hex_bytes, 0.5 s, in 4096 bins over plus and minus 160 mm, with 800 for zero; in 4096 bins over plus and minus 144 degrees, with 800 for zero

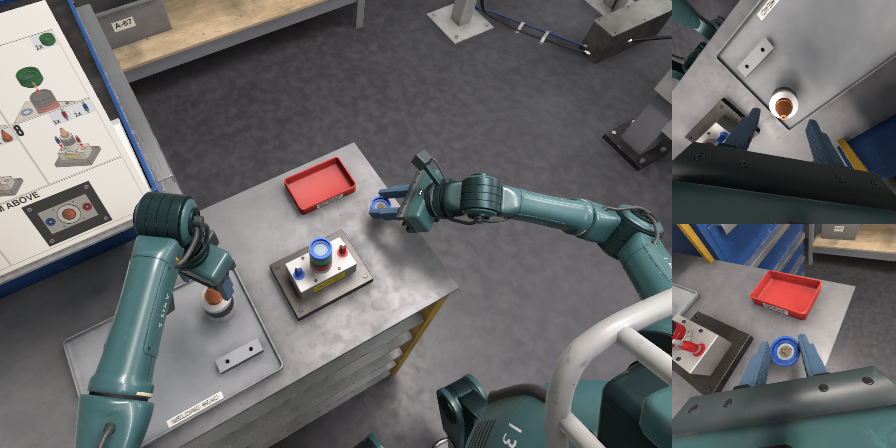R 103 785 471, -70 64 31, 42 1 91, 39. L -192 711 276, 1 100 -1, -91 1 41, 64. Base. Camera 845, 2 88 48, 100 -2 0

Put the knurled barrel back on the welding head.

800800800800800800ACD7F97F59968018007FE4E4800800800
